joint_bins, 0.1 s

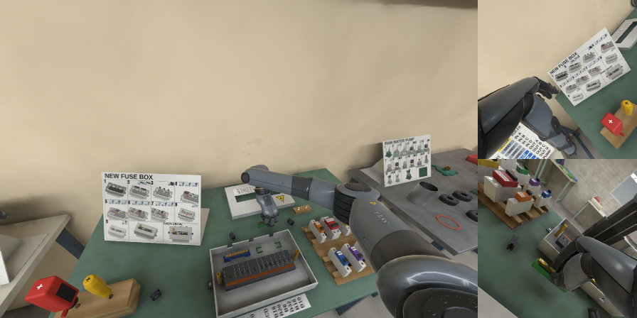R joints 58 46 -69 73 96 -105 -149, 524 -258 898, 0 3 -100, -99 -11 0, 4, tips 17 36 123, 24 58 125, 6 56 124, -13 40 64. L joints -21 73 49 122 91 -84 2, 431 466 1223, 0 0 -100, -97 26 0, 96, tips 17 13 122, 29 -106 123, 6 -107 125, -18 -107 121. Torso joints 753. Base. Head -14 34. Camera 137 -22 1526, 80 -20 -56, -25 -97 0

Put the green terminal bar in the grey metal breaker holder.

132 135 124 137 135 129 133 0 128 129 128 128 127 128 128 127 128 128 128 128 128 128 128 128 128 128 128 255 128 128 128 128 128 128 128 128 128 128 128 128 128 128 128 128 128 128
